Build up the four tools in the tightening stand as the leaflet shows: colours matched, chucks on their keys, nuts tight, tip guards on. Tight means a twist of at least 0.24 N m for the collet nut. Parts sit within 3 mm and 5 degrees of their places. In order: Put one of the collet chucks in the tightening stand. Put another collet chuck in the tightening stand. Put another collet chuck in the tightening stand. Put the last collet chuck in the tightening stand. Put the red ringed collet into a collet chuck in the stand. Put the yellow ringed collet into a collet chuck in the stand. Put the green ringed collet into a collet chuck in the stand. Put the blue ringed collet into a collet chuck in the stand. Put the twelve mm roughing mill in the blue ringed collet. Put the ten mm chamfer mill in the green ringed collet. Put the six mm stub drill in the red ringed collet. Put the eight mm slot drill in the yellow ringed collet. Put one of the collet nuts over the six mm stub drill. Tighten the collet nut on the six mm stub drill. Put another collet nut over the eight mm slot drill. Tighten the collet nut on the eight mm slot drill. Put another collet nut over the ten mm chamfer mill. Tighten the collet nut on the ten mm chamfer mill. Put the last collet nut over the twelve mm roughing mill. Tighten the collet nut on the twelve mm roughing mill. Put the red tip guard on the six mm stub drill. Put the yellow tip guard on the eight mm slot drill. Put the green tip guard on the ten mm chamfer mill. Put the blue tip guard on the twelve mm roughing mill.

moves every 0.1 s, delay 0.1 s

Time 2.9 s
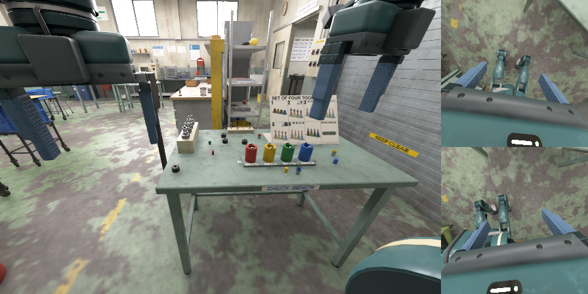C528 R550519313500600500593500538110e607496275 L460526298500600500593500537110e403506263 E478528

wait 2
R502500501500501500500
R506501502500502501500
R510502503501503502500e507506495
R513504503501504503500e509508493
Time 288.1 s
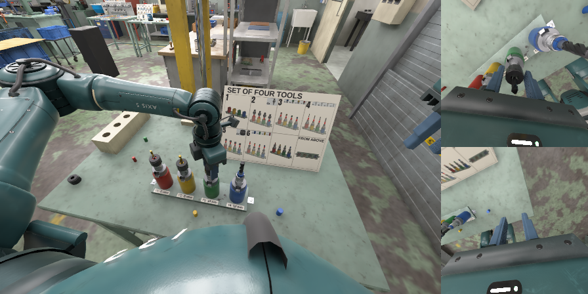C546 R598556303500600500595500469031e632525241 L492598319500600500560500420042e418534319 E512546

L500500500500444500500
L500501500500443500500e501497500
L500500500500444500500
L500499501501444500500
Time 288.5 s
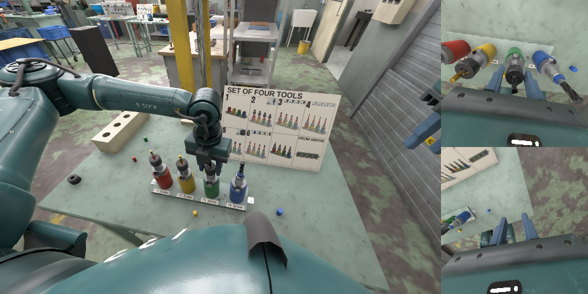C546 R598556303500600499595500469031e632525241 L492598319500600500599500490042e418534319 E512546

L500500501500443500500
L500500500500444500500
L500500499500444500500e501498500
L500500499500444500500e501497500
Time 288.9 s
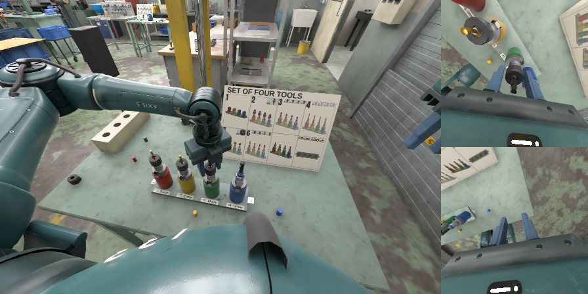C546 R598556303500600500595500469031e632525241 L492598319499600500574501567042e418534319 E512546

L500500500500443500500e500498500
L500500500500443500500
L500500500500444500500
L500500500500444500500
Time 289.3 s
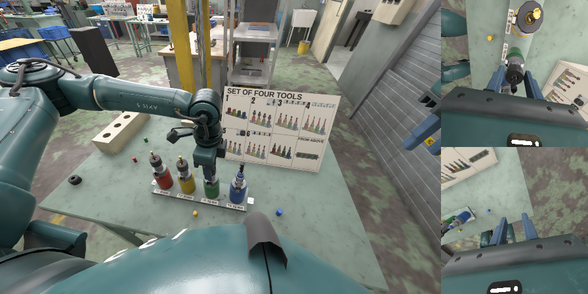C546 R598557303500600499595500469031e632526240 L492598318500600499490501599042e418535319 E512546

L500501500500444501500
L500501500500444501500e501497500
L500500500501443500500e501496500
L500499500501443500500e499497499
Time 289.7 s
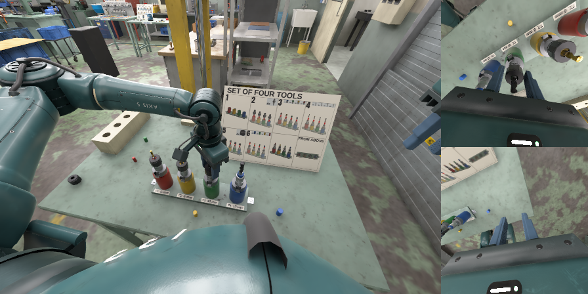C546 R598557303500600500595500469031e632526240 L492599318500600500419500559042e418535319 E512546

L500500499500444500500
L500501499500444500500
L500498500500444500500
L500500500500443500500
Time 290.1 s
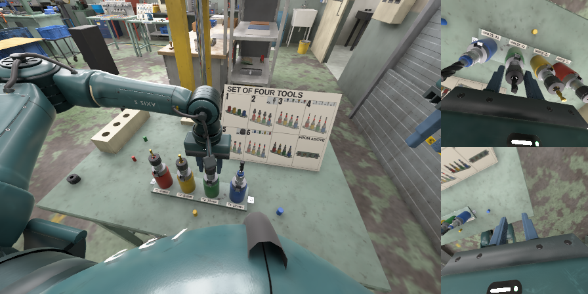C546 R598555303500600500595500469031e632525241 L493597318500600500402500481042e418532319 E512546

L500500500500445500500
L500500500500452500500e501497500
L500500500500461500500e501496500
L500500500500478500500
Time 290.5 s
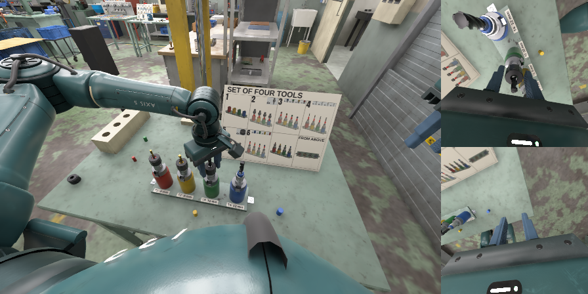C546 R598556303500600500595500469031e632525241 L493597319500600500431500428042e418532319 E512546

L500500500500492500500
hold
L500500500500500500484
hold
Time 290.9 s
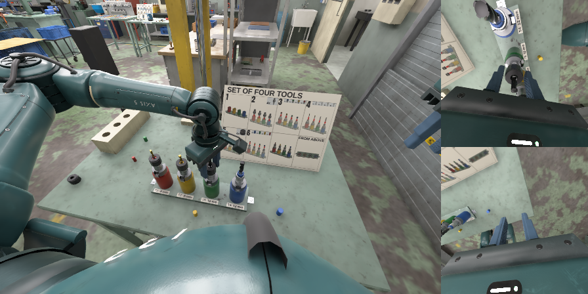C546 R598556303500600499595500469031e632525241 L493597319500600500436500423040e418532319 E512546

hold
hold
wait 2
L500500500500519500500
L500500500500538500500
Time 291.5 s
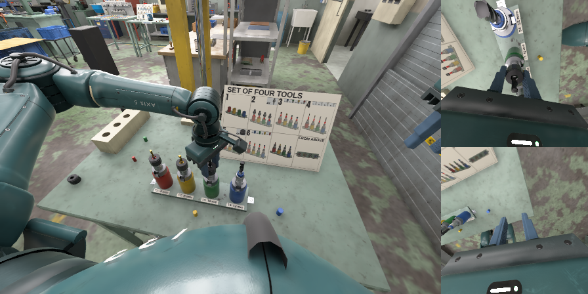C546 R598556303500600499595500469031e632525241 L493597319500600500434500425034e418532319 E512546

L500500500500549500500
L500500500500554500500
L500500500500556500500e499499500
L500500500500556500500e500497500
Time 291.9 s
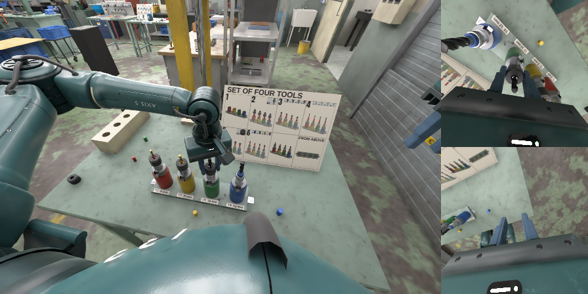C546 R598556303500600499595500469031e632525241 L493597319500600500401500489034e418533319 E512546

L500500500500556500500e499499500
L500500500500556500500e499501500
L499500500500556500500e500501500
L499500500500556500500
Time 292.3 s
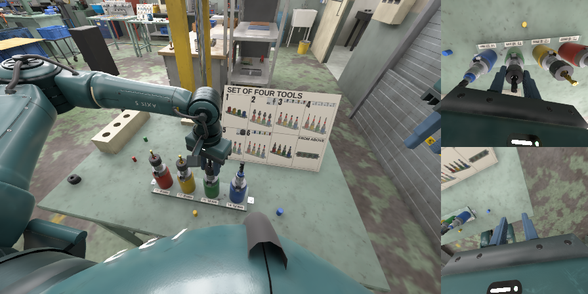C546 R598556303500600499595500469031e632525241 L492598318500600500432500573034e418533319 E512546

L499500500500556500500
L499500500500557500500
L499500499500557500500e501499500
L500501499500556500500e501498500
